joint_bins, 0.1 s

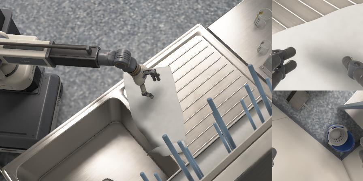R joints -18 109 225 0 -109 -72, 629 23 1023, 0 0 -100, 0 100 0, 126, tips 0 -75 146, 12 74 147, -12 74 147. L joints 85 100 184 2 -65 84, 122 903 960, 9 57 -82, 98 -18 -2, 72, tips 0 47 145, 12 -42 146, -12 -41 147. Torso joints 548. Camera 808 888 2418, -41 -4 -91, -9 100 0

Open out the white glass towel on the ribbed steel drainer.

128 128 128 128 128 128 255 128 128 128 128 128 128 128 128 128 129 129 124 127 125 130 129 128 127 128 128 129 128 128 129 128 128
